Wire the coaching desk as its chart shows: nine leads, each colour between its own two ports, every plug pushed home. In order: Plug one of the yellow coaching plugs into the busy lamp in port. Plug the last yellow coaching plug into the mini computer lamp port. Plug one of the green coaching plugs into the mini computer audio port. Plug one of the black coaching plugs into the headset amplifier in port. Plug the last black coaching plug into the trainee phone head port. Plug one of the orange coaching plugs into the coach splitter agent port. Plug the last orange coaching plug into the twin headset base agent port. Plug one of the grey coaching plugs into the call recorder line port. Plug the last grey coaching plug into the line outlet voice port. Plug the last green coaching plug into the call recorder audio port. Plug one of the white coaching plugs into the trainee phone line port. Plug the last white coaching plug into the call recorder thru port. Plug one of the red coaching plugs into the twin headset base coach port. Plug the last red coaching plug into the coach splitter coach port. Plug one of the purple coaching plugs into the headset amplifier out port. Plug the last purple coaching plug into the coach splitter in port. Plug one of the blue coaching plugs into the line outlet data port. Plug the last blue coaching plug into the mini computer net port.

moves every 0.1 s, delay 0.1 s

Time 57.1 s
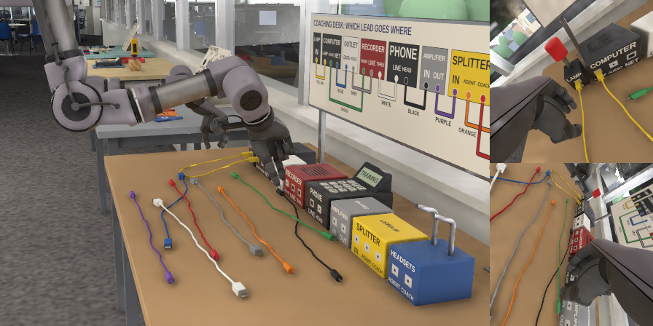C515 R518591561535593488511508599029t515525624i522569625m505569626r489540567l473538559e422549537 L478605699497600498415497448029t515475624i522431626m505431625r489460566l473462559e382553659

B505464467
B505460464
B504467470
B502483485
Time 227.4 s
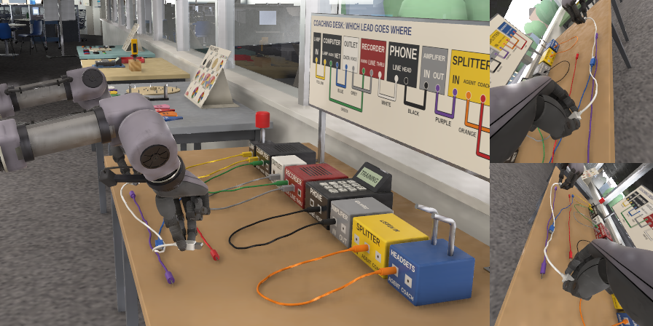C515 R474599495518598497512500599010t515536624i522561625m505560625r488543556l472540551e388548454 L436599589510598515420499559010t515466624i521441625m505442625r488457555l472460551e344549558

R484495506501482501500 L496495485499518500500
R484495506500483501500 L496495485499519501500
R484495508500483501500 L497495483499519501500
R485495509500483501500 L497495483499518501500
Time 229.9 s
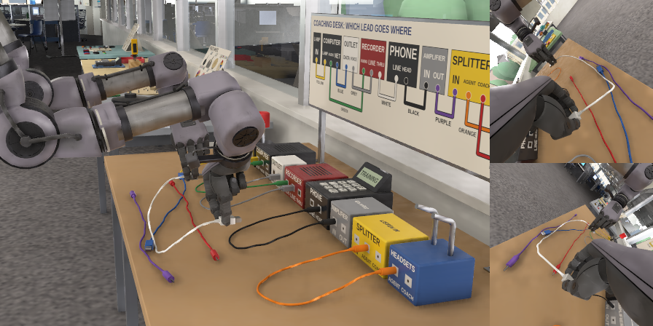C515 R498595515514599506463500593010t517536624i522561625m505559625r488543556l472540551e426547475 L476595587514599504472500596010t515466624i521441625m505442625r488457555l472460551e394546573

B563504489
B560504490
B553504491
B546504492
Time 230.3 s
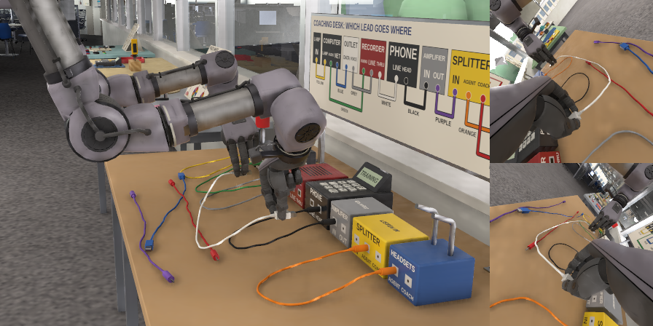C515 R520595520514599505465500594010t517536624i522561625m505559625r488543556l472540551e444547481 L500595593514599504475500597010t515466624i521441625m505442625r488457555l472460551e415546581

Rt503532485m500485492 B537503494
B527502496
B516501498
hold
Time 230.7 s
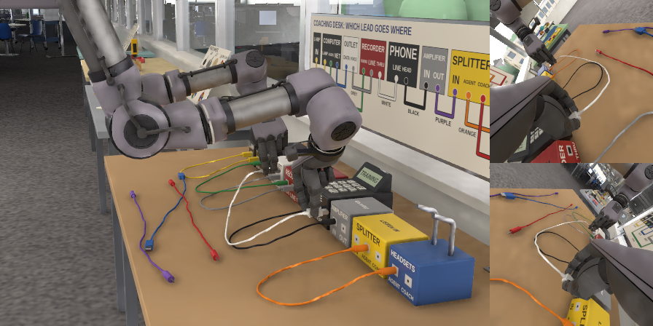C515 R534595524514599505467500594010t516536624i522561625m505560625r488543556l472540551e459547487 L515595596514599504476500597010t515466624i521441625m505442625r488457555l472460551e431546586

hold
Lt504470486i499518492
hold
hold
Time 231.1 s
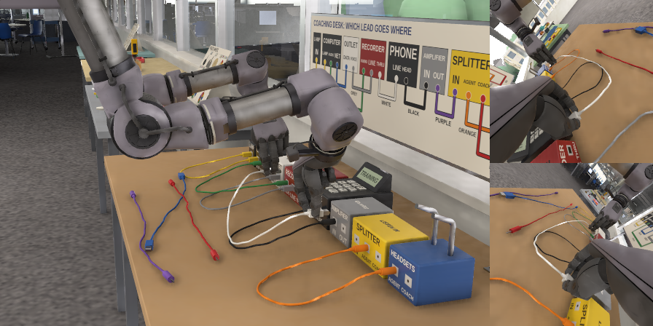C515 R533595524514599505467500594010t516536624i522561625m505560625r488543556l472540551e460547487 L514595596514599504476500597010t515466624i521441625m505442625r488457555l472460551e433547587

hold
hold
hold
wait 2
L500504501
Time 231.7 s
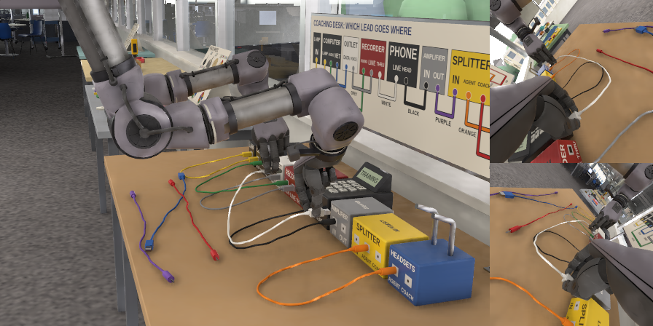C515 R534595524514599505467500594010t516536624i522561625m505560625r488543556l472540551e460547487 L515595596514599504476500597010t515466624i521441625m505442625r488457555l472460551e433546587

L501509502500501499500
L502516504500502498500
L505522507501502497500
L509526510501501497500
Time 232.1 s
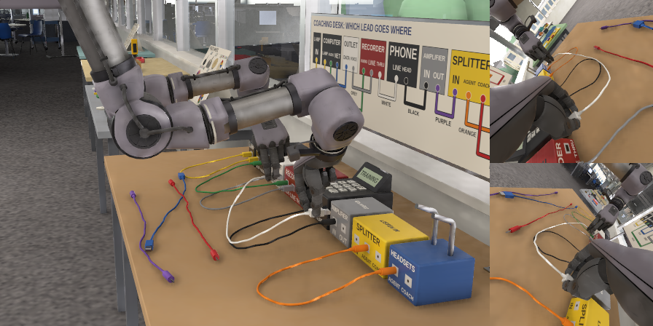C515 R534595524514599505467500594010t516536624i522561625m505560625r488543556l472540551e460547487 L515600598516599504478500598010t515466624i521441625m505442625r488457555l472460551e433546588

L512527511500501497500
L514521511500501498500
L515512509
L514506506
